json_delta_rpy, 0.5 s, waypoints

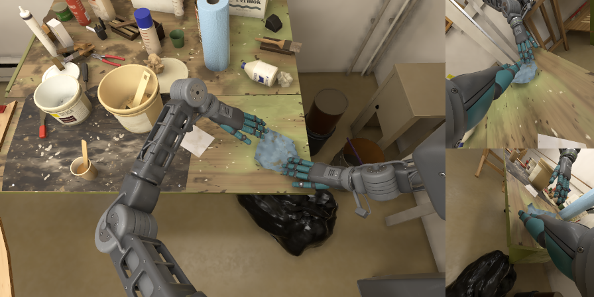R 389 -75 781, 12 1 -99, 57 81 8, 28, tips 55 104 74, 28 141 99, 6 153 103, -18 145 97. L 558 160 871, 9 -3 -100, 24 97 -1, 30, tips 56 -104 74, 27 -143 96, 5 -154 102, -18 -145 97. Base. Camera 145 215 1587, 46 -3 -89, -13 -99 -4

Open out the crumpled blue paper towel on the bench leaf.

{"right": {"position": {"x": -3.0, "y": -27.6, "z": -1.4}, "rotation": {"roll": -3.3, "pitch": 3.2, "yaw": 2.3}, "grip": 0.12, "thumb": {"thumb_x": -0.3, "thumb_y": -0.3, "thumb_z": 0.2}, "index": {"index_x": -1.0, "index_y": 1.5, "index_z": -2.5}, "middle": {"middle_x": 2.3, "middle_y": -25.9, "middle_z": 20.1}, "ring": {"ring_x": 0.0, "ring_y": -0.1, "ring_z": 0.2}}, "left": {"position": {"x": -16.5, "y": -36.2, "z": -16.4}, "rotation": {"roll": -2.2, "pitch": 0.6, "yaw": -3.2}, "index": {"index_x": 0.0, "index_y": 0.0, "index_z": 0.1}, "middle": {"middle_x": 0.6, "middle_y": -0.2, "middle_z": -0.1}, "ring": {"ring_x": 0.2, "ring_y": -0.5, "ring_z": 0.2}}, "base": {"forward": 0.0, "left": 0.1, "turn_left": 0.0}}
